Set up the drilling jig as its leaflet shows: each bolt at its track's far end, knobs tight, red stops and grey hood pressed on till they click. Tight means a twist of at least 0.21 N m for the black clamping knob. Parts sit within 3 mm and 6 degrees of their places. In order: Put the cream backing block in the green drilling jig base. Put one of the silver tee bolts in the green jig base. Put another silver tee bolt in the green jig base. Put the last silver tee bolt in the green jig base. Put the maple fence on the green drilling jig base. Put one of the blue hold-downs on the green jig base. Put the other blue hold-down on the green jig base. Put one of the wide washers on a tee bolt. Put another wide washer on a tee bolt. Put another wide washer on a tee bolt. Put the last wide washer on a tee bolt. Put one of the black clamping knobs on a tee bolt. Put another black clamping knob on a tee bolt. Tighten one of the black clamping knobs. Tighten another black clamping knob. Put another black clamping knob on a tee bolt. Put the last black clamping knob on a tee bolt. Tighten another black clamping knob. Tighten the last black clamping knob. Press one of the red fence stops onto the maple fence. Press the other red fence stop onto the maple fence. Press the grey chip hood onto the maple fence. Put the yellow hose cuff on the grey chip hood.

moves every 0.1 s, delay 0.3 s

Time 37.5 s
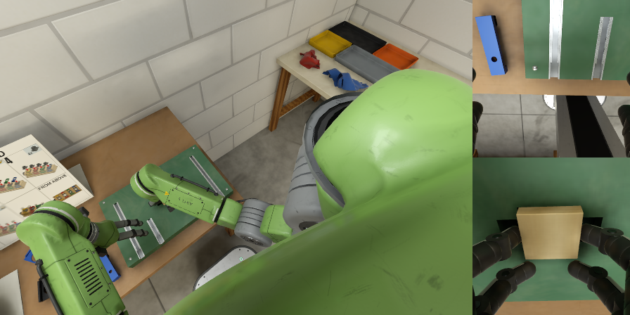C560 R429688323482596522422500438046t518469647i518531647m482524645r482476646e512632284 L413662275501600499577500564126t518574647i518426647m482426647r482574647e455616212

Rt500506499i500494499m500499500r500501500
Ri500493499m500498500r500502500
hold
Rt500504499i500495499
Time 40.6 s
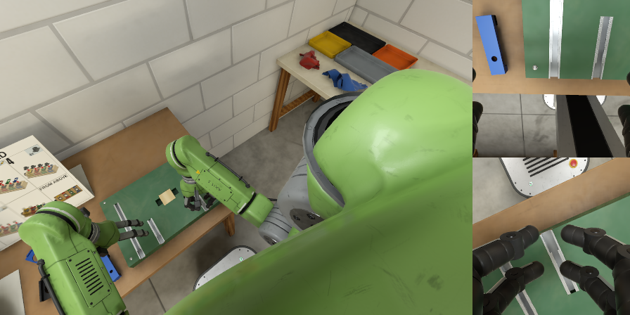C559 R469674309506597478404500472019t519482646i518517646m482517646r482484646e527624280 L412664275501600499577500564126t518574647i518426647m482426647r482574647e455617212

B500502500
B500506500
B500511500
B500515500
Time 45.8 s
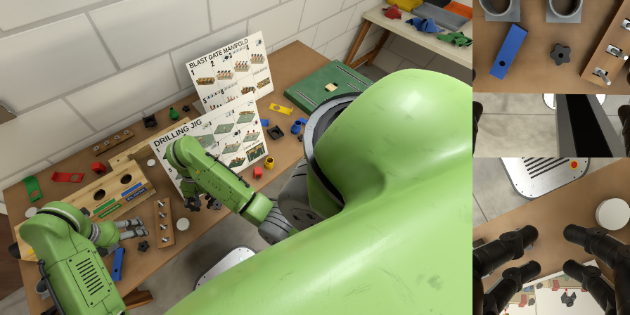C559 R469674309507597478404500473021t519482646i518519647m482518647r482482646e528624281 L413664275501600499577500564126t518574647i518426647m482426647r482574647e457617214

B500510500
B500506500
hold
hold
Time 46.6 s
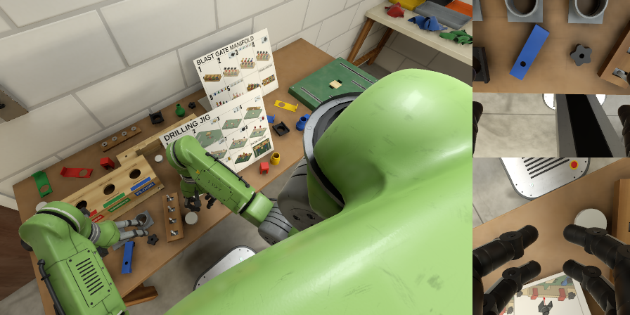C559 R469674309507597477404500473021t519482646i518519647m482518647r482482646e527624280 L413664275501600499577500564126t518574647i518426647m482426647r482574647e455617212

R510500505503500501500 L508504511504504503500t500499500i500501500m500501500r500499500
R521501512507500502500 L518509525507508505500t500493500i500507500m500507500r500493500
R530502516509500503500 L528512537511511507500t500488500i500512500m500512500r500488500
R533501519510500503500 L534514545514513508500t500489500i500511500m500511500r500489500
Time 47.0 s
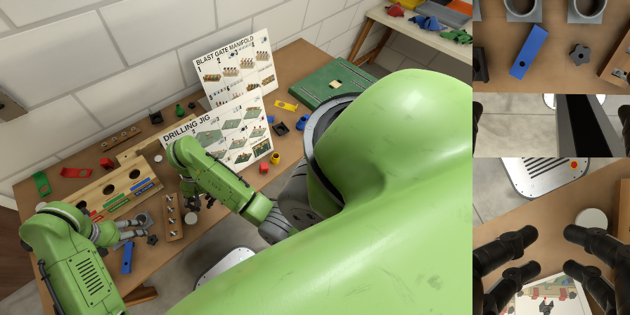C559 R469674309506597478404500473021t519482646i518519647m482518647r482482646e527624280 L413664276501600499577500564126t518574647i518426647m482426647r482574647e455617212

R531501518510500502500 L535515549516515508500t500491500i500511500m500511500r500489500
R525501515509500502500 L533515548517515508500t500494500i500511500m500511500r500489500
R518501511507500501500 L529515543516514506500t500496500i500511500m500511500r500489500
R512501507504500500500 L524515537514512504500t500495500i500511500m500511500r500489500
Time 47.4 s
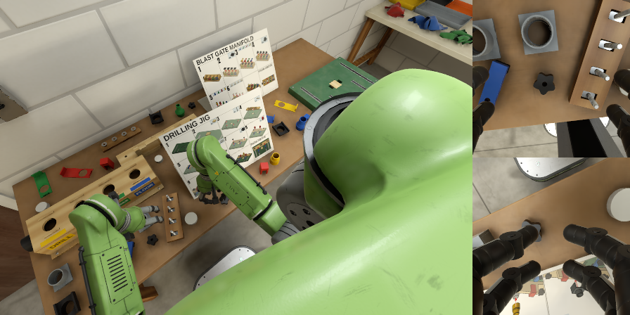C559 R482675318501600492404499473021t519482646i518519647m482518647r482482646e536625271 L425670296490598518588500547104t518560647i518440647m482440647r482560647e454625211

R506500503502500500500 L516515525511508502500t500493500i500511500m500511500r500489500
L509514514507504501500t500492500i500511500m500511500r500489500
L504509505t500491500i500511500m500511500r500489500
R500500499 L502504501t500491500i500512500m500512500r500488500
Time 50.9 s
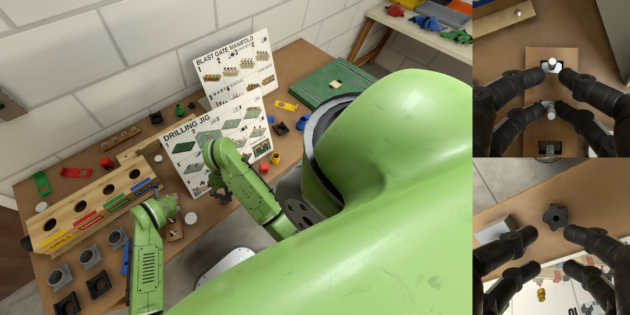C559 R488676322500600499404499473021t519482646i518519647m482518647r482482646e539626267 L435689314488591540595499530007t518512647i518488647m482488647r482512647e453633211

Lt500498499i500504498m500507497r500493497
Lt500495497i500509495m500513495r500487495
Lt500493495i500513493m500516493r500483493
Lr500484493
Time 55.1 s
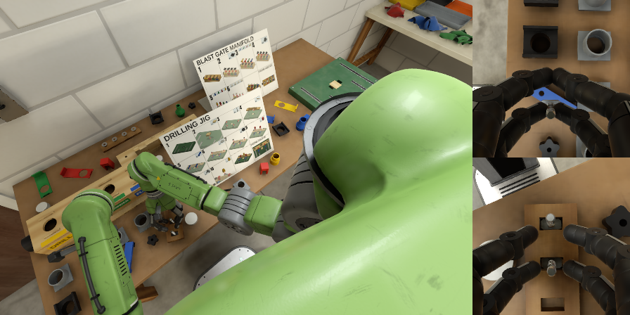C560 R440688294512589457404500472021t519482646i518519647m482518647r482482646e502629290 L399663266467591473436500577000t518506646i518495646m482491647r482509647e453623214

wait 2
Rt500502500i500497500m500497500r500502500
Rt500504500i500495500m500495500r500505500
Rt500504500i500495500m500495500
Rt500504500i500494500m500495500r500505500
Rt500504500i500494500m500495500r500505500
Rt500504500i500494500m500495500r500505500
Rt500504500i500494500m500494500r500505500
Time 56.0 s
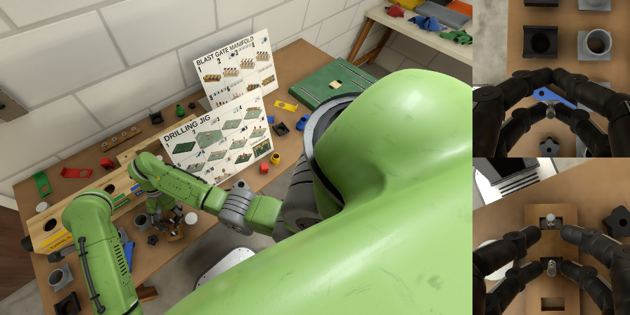C560 R440688294512589457404500472012t519485646i518514647m482514647r482486646e502629290 L399663266467591473436500577000t518506646i518495646m482491647r482509647e453623214

Rt500504501i500494500m500499500r500501500
Rt500504500r500500499
Rt500505500r500500499
Rt500503498i500494497m500492497r500507498
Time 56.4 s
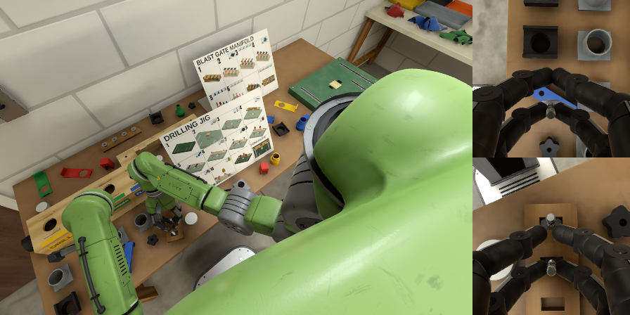C560 R440688294512589457404500472002t519490646i518508647m482510647r482489647e502629290 L399663266467591473436500577000t518506646i518495646m482491647r482509647e453623214

Rt500506496i500489494m500487494r500512495
Rt500508495i500485492m500484493r500516494
hold
hold
R501493499 L491489500
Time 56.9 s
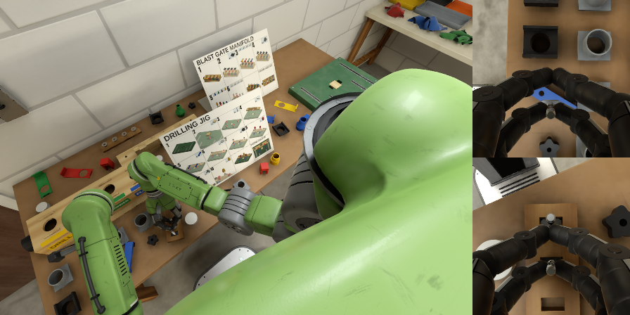C560 R440688294512589457404500472000t519493646i518504646m482509647r482490646e502629290 L399663266467591473436500577000t518506646i518495646m482491647r482509647e453623214

R501486498 L481478501
R500476498 L476473501
R502468499500499500500 L477474501
R506463506500494500500e497472503 L482479501
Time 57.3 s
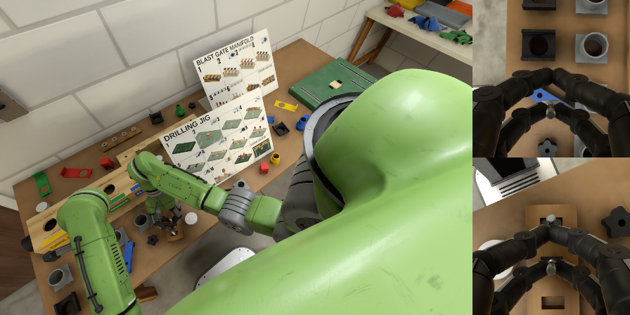C560 R440686294512589457404499472000t519493646i518504646m482509647r482491647e502629290 L397660266467591473436500577000t518506646i518495646m482491647r482509647e453622215

R512465514500486499500e494458506 L488485501
R521476526500475499500e492452509 L494492500
R530489536500466499500e493455511 L499497500
R535496541500461499500
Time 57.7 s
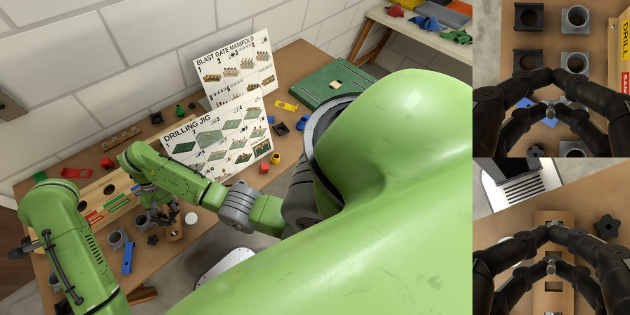C560 R442673296514590458406499466000t519493646i518504646m482509647r482491647e502623290 L388651267468591473436500577000t518506646i518495646m482491647r482509647e450617221

R536498541500458499500e499477506
R532498533500457499500e503492500
R528498523501456499500e508501493
R522498511501456499500e513505486
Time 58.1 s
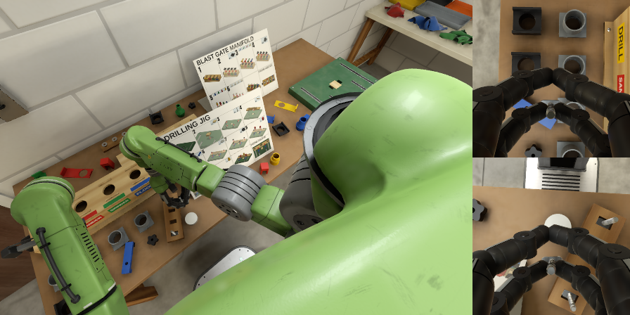C560 R454669312532590469433499426000t519493646i518504646m482509647r482491647e500605294 L387649267468591473436500577000t518506646i518495646m482491647r482509647e449616222

R517499502501457499500e517509482
R514499496500457499500
R513499494500458499500
R511499493501462499500
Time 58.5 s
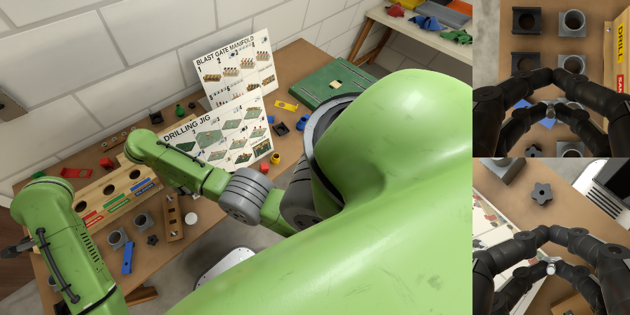C560 R465668322544590495489499401000t519493646i518504646m482509647r482491647e504604291 L387649267467591473436500577000t518506646i518495646m482491647r482509647e449616222

R510499494501468500500
R508499496500476500500
R506500498500484499500
R503500499500492499500
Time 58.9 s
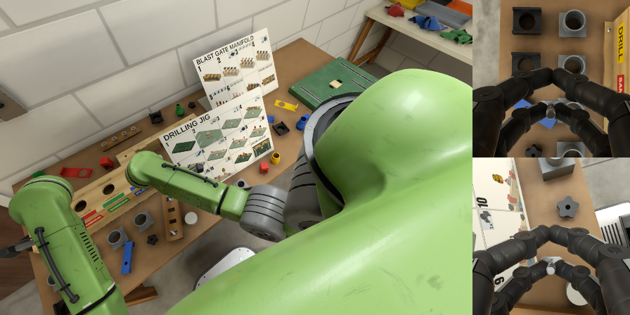C559 R469667321540589520545500411000t519493646i518504646m482509647r482491647e515607283 L387648267467591473436500577000t518506646i518495646m482491647r482509647e449616222

hold
hold
hold
hold
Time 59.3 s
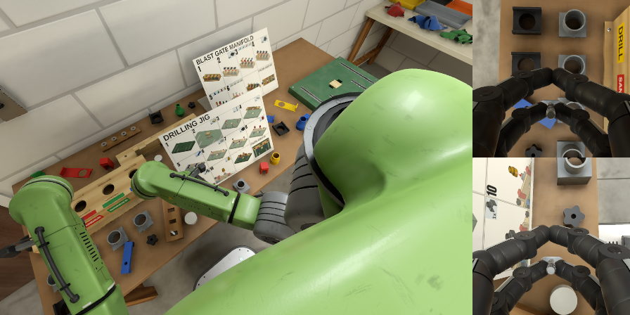C559 R471666321535589528563500422000t519493646i518504646m482509647r482491647e521609280 L386648267467591473436500577000t518506646i518495646m482491647r482509647e448616222

hold
hold
L502499499
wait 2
R501500500 L501500499
B500498500
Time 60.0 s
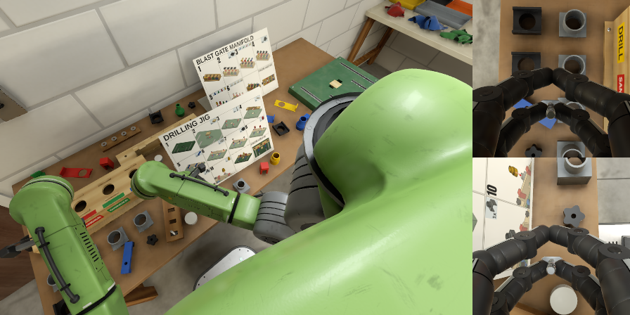C560 R471666321535589528562499422000t519493646i518504646m482509647r482491647e521609280 L387648267467591473436500577000t518506646i518495646m482491647r482509647e449616222

B500495500
B500491500
B500487500
B500483500
B500479500
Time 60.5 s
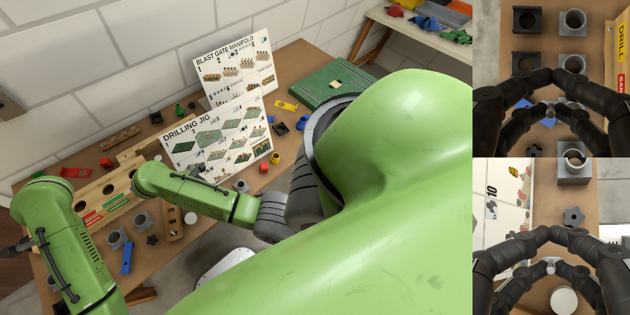C559 R471667322536589528562499422000t519493646i518504646m482509647r482491647e523609281 L387649267468591473436500577000t518506646i518495646m482491647r482509647e450616223

B500475499
B500471499
B500468500
B500464500
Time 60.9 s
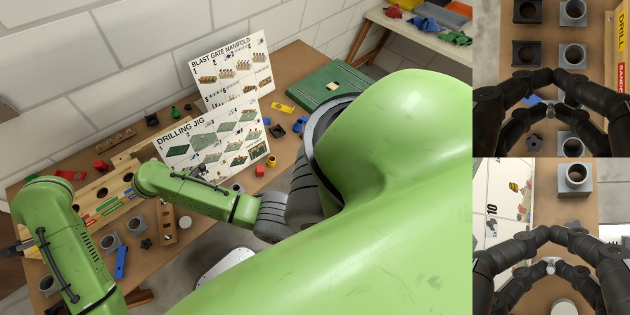C559 R471667322536589528562500422000t519493646i518504646m482509647r482491647e522609280 L387649267467591473436500577000t518506646i518495646m482491647r482509647e449616222

B500460500
B500457499
B500454499
B500451499
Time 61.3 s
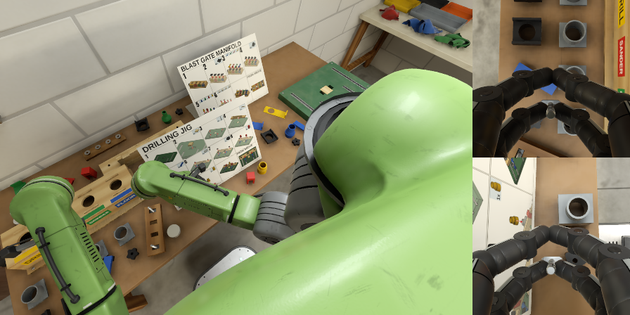C559 R471667322536589528562499422000t519493646i518504646m482509647r482491647e522609280 L387649267468591473436500577000t518506646i518495646m482491647r482509647e449616222

B500447500
B500445500
B500443499
B500440499
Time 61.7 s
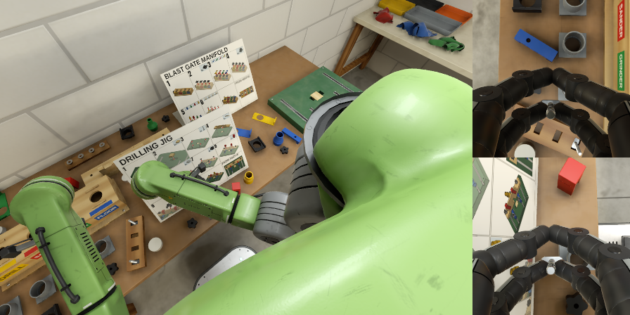C559 R471667322536589528562499422000t519493646i518504646m482509647r482491647e524609282 L387649267468591473436500577000t518506646i518495646m482491647r482509647e451616224

B500438499
B500436500
B499434499
B499433499
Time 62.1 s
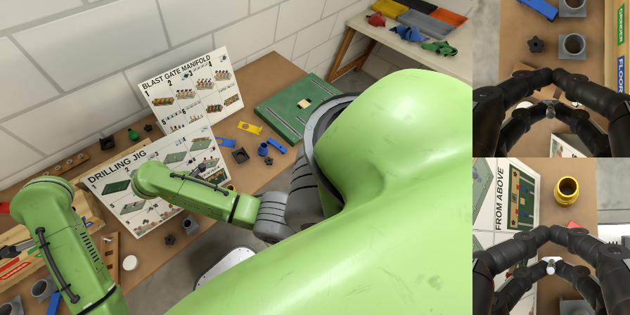C559 R471667322536589528562499422000t519493646i518504646m482509647r482491647e524609282 L387649267468591473436500577000t518506646i518495646m482491647r482509647e452616224

B500432499
B500430499
B500429499
B500429500
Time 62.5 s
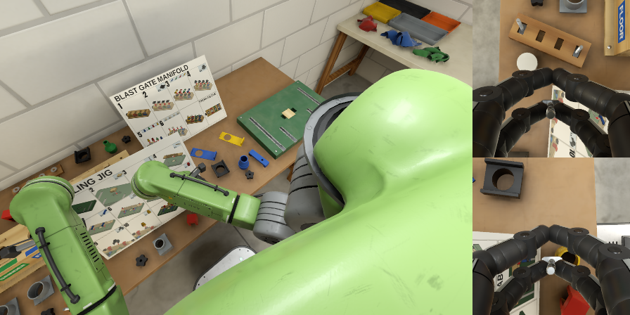C560 R471667321536589528562499422000t519493646i518504646m482509647r482491647e522609280 L387649267467591473436500577000t518506646i518495646m482491647r482509647e449616222

B500429500
B500428499
B500428499
B500429499
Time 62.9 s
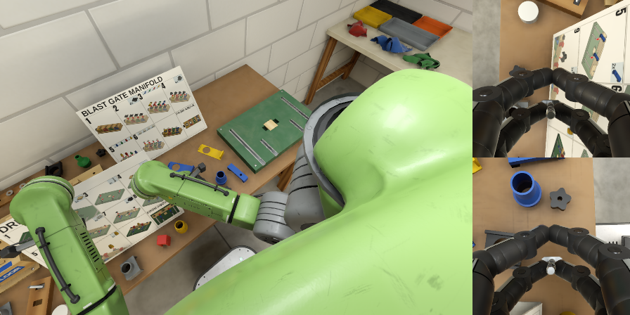C560 R471667321535589528562499422000t519493646i518504646m482509647r482491647e521609280 L387649267467591473436500577000t518506646i518495646m482491647r482509647e449616222

B500429499
B500430499
B500431499
B500433499
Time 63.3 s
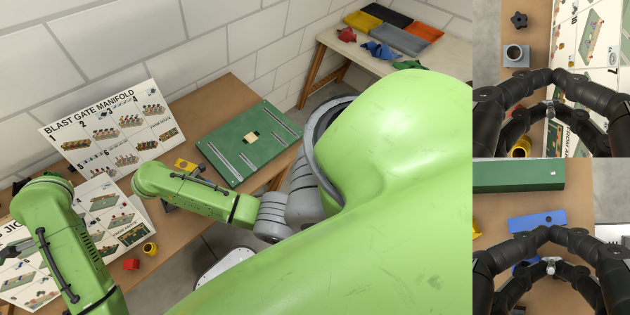C560 R471667321535589528562500422000t519493646i518504646m482509647r482491647e524609282 L387649267467591473436500577000t518506646i518495646m482491647r482509647e451616224

B500434499
B500436500
B500438500
B500440499
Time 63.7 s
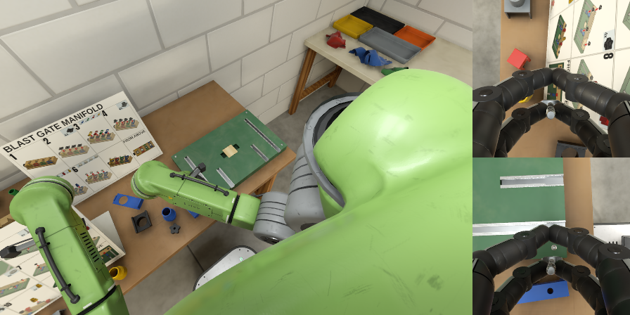C560 R471667321535589528562499422000t519493646i518504646m482509647r482491647e521609280 L387649267467591473436500577000t518506646i518495646m482491647r482509647e449616222

B500442499
B500444499
B500447500
B500450500
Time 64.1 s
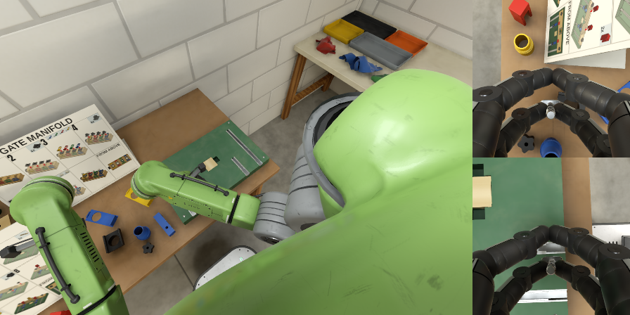C560 R471667321535589528562500422000t519493646i518504646m482509647r482491647e524609282 L387649267467591473436500577000t518506646i518495646m482491647r482509647e451616224

B500453500
B500457499
B499460499
B499463499
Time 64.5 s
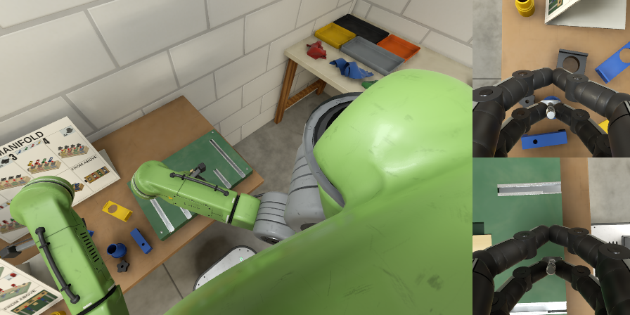C560 R471667321535589528562499422000t519493646i518504646m482509647r482491647e521609280 L387648267467591473436500577000t518506646i518495646m482491647r482509647e448616222

B500467500
R500499498 B500471500
B500474500
B500478500
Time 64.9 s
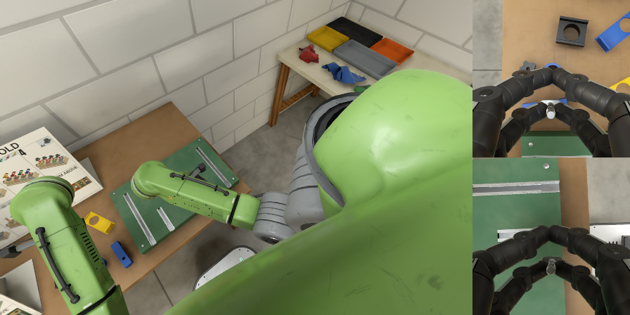C560 R471667321535589528562500422000t519493646i518504646m482509647r482491647e522609281 L387649267467591473436500577000t518506646i518495646m482491647r482509647e450616223

B500482500
B500486499
B500491500
B500495500
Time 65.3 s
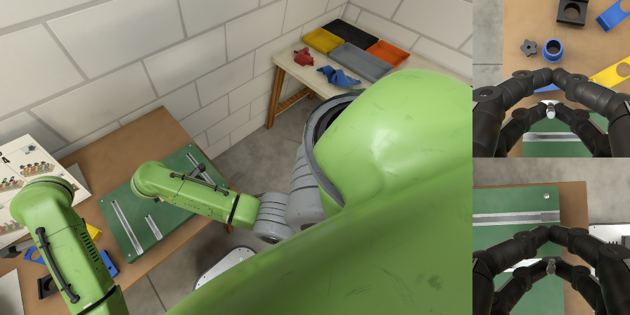C560 R470667321535589528562500422000t519493646i518504646m482509647r482491647e521609280 L387648267467591473436500577000t518506646i518495646m482491647r482509647e448616222

hold
hold
hold
hold
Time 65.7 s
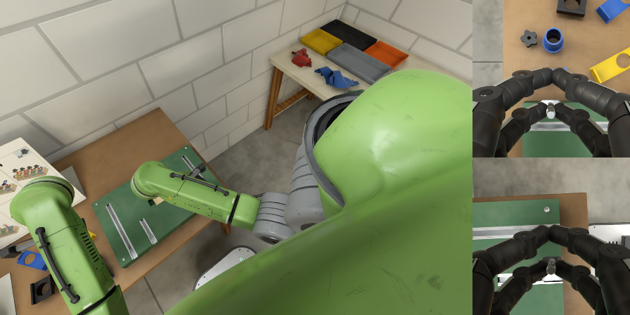C560 R470667321535589528562500422000t519493646i518504646m482509647r482491647e521609280 L387648267467591473436500577000t518506646i518495646m482491647r482509647e448616222

hold
hold
R513500508e508505498 L510509498e500499500
R525500518e508504498 L520521496e509507487
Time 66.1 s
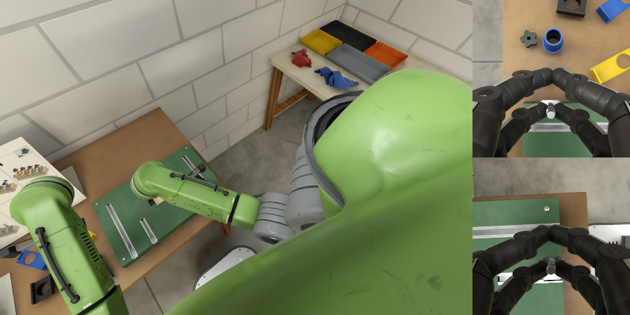C559 R471667321536589528562499422000t519493646i518504646m482509647r482491647e522609280 L387649267467591473436500577000t518506646i518495646m482491647r482509647e449616222

R536499526e509500498 L530532494501499500500e512514480
R540498530 L535538493
R539500528 L537542492500499500500
R533501523 L536543492500499500500
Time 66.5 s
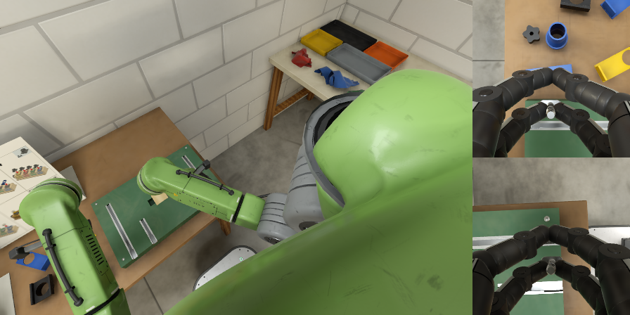C560 R476666325536589527562499422000t519493646i518504646m482509647r482491647e525609279 L391652266468591473436500577000t518507646i518495646m482491647r482509647e451617219

R523499516 L531539493
R515499510 L524535495
R507500505 L514526497
L507518499
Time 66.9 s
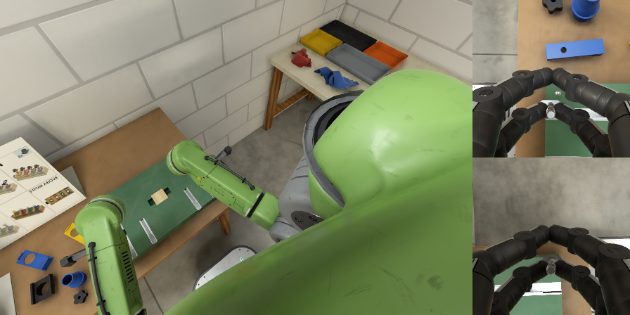C559 R490667337535590527562499422000t519493646i518504646m482509647r482491647e531610276 L405670264467590473435499576000t518506646i518495646m482491647r482509647e454625210

L502510500
hold
hold
L501499500
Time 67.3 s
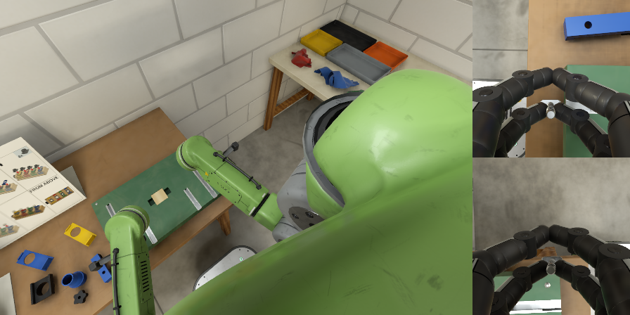C559 R494667340535589528562499422000t519493646i518504646m482509647r482491647e533610275 L412682263468591473435500576000t518506646i518495646m482491647r482509647e455629206

hold
hold
hold
hold
R500499500
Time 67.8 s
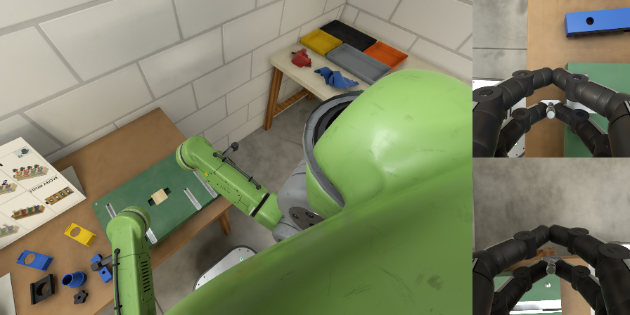C559 R494667340535589528562500422000t519493646i518504646m482509647r482491647e533610275 L412683263468591473435500576000t518506646i518495646m482491647r482509647e455630206

L499499499
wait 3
L499501503500499500500
L496503506
L493502509
L492500510
